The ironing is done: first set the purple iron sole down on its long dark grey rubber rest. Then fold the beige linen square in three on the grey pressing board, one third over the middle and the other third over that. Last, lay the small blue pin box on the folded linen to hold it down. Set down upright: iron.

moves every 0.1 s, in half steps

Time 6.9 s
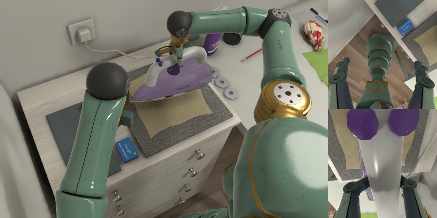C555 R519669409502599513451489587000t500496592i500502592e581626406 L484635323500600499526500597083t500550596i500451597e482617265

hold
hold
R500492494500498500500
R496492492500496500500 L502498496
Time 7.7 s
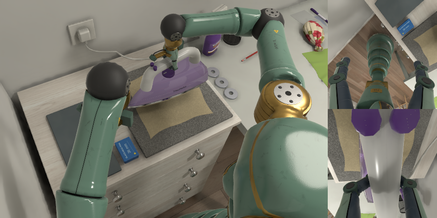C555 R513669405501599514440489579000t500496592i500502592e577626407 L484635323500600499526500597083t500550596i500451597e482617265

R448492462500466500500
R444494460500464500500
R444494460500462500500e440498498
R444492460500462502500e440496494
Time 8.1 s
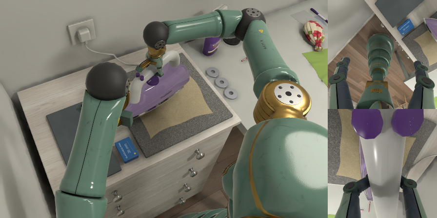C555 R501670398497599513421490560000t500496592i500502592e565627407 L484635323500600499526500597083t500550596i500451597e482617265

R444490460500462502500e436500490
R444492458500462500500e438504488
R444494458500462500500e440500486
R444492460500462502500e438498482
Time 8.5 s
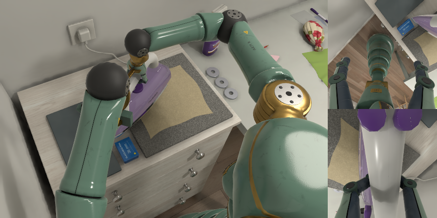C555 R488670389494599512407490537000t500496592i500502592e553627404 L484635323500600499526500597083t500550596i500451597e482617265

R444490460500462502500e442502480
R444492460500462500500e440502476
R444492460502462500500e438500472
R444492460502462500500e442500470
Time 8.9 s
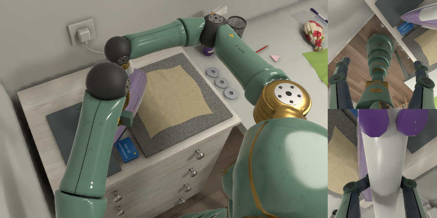C555 R476670381491599510401490510000t500496592i500502592e541628400 L484635323500600499526500597083t500550596i500451597e482617265

R444492460500462502500e444498468
R444492460500462502500e444500464
R444490458500462500500e446500460
R446492458500462500500e444498456
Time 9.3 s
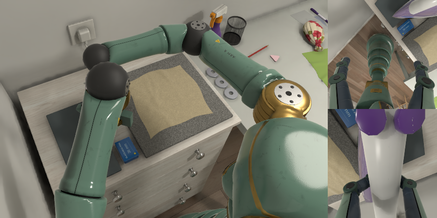C555 R463671373489599507402490482000t500496592i500502592e530628392 L484635323500600499526500597083t500550596i500451597e482617265

R446492460500462500500t500526477i500467462e444496452
R448490462500462500500
R456492468500462502500
R468496476500466502500
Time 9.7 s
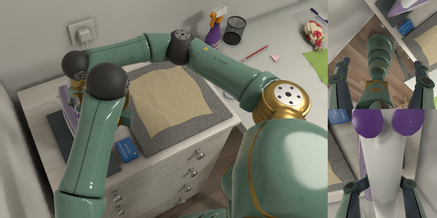C555 R452671366487599503411489456000t500496592i500502592e520628383 L484635323500600499526500597083t500550596i500451597e482617266

R474508478502476500500
R476522478502488500500
R484528484
R494526492
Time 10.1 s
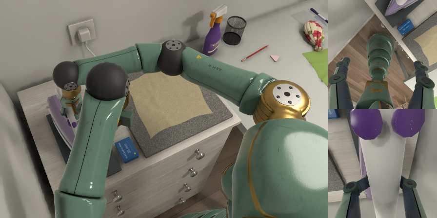C555 R447678363487599503415490449000t500496592i500502592e515631377 L484635323500600500526500597083t500550596i500451597e482617266

R500514496
hold
hold
hold
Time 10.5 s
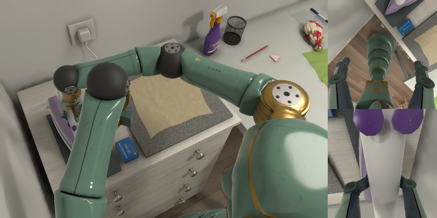C555 R447680363487599503414490449000t500496592i500501592e515632376 L484635323500600499526500597083t500550596i500451597e482617266

hold
Rt500526475
R506490498
hold
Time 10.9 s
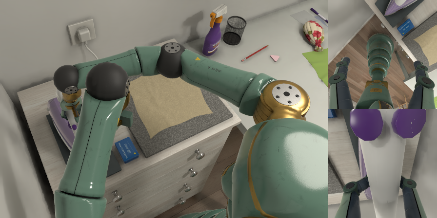C555 R447680363487599503414490449000t500496592i500501592e515632376 L484635323500600500526500597083t500550596i500451597e482617266

R506490498
hold
hold
hold
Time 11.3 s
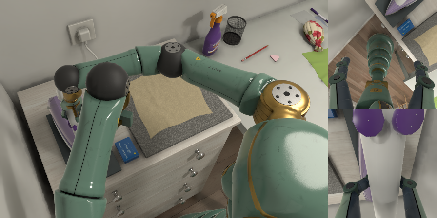C555 R447680363487599503414490449000t500496592i500501592e515632377 L484635323500600499526500597083t500550596i500451597e482617266

hold
hold
hold
R502498498498500500500
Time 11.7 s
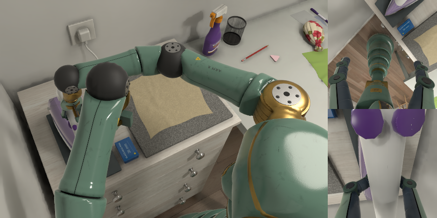C555 R447680363487599503414490449000t500496592i500501592e515632377 L484635323500600499526500597083t500550596i500451597e482617266

R500506500
R500510500
R502508500
hold
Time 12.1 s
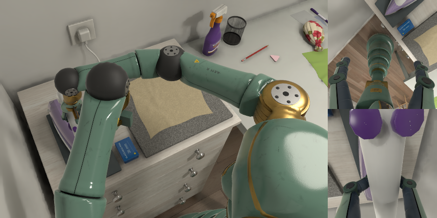C555 R447683364487599502414489450000t500496592i500501592e515634376 L484635323500600499526500597083t500550596i500451597e482617266

R506494496i500467463
R504494496
hold
R504490498
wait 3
R504498498t500524480i500470470
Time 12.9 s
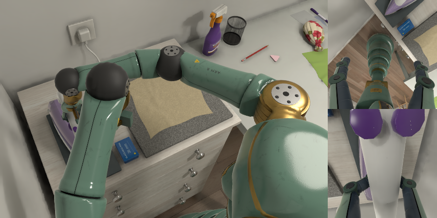C555 R447683364487599502414489449000t500496592i500501592e515634376 L484635323500600499526500597083t500550596i500451597e482617266

Rt500511493i500484490
Rt500499500i500500501
Rt500497500i500502500
Rt500496500i500503500
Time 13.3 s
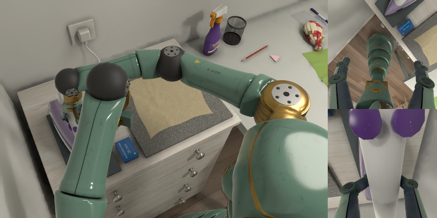C555 R447683364487599502414489449000t500493593i500504594e515634376 L484635323500600500526500597083t500550596i500451597e482617266

Rt500483502i500517501
Rt500477503i500524502
Rt500484503i500523502
Ri500512501
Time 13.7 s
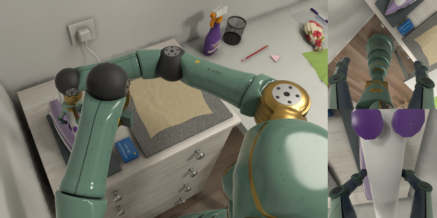C555 R447683364487599502414489449041t500474596i500525596e515634376 L484635323500600500526500597083t500550596i500451597e482617266

Ri500503501
Rt500496501i500503501
R504488496t500493500i500506500
R506472496i500506500
R512448498
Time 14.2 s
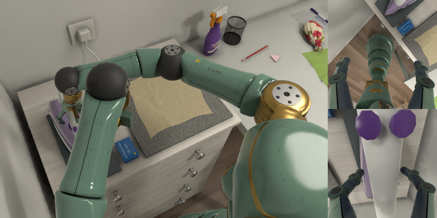C555 R447681363487599502414490449052t500468596i500531597e515633376 L484635323500600500526500597083t500550596i500451597e482617266

R522426498t500498500
R548434502500488498500
R578456510502474496500
R596478514502466494500
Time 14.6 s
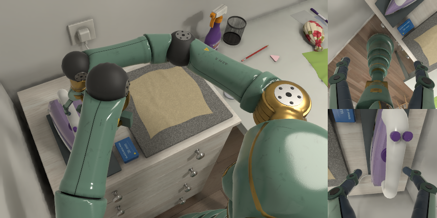C555 R457669364488599501419491442056t500466596i500533597e522628385 L484635323500600500526500597083t500550596i500451597e482617266

R602494516502464492500t500505500i500496500e566494560
R602510516502462492500t500506500i500495500e570498554
R600526514502462494500i500495500
R592542512502462494500i500495500
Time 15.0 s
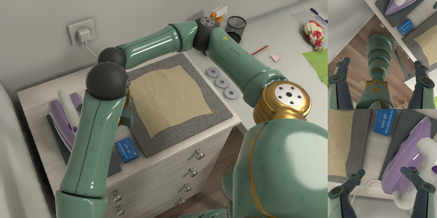C555 R478671368492600500438495422047t500471596i500529597e537628398 L484635323500600500526500597083t500550596i500451597e482617266

R584556512502464492500
R580566510502464492500
R576570510502466494500t500502500i500493500
R568564508500470494500t500513498i500479495
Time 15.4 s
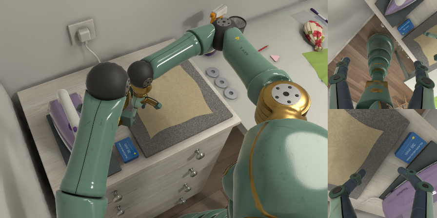C555 R495684371497600500460499408042t500472596i500525597e550633403 L484635323500600499526500597083t500550596i500451597e482617266

R558554506500474494500t500503500i500495500
R542538504502480496500t500499500i500505500
R526522502502488498500
R512510500i500508501
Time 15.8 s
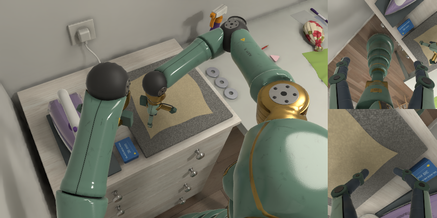C555 R504693372500600501474501403036t500475596i500522596e556635404 L484635323500600499526500597083t500550596i500451597e482617266

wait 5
R500498498
hold
R500498498
hold
hold
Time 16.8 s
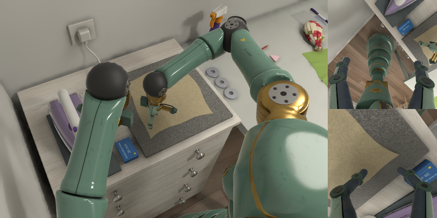C555 R504694373500600501474501403040t500474596i500525597e556635404 L484635323500600499526500597083t500550596i500451597e482617266

R500512496500496500500
R500526494500492500500
R502542492500490500500
R502550490500488502500
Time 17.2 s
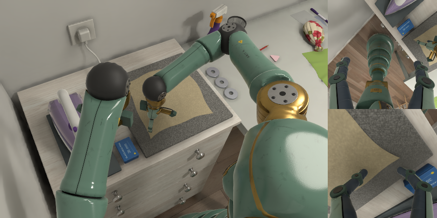C555 R504699372500600500479500402040t500474596i500525597e555637404 L484635323500600499526500597083t500550596i500451597e482617266

R502542492500490502500
R502528494500494500500
R502514496500496500500
hold
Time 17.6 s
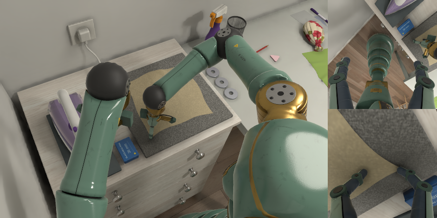C555 R504706371500600500484500401040t500474596i500525597e554640403 L484635323500600499526500597083t500550596i500451597e482617266

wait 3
R502500498
R502502498
hold
hold
R502502498
hold
hold
R502502498t500505500i500495500
hold
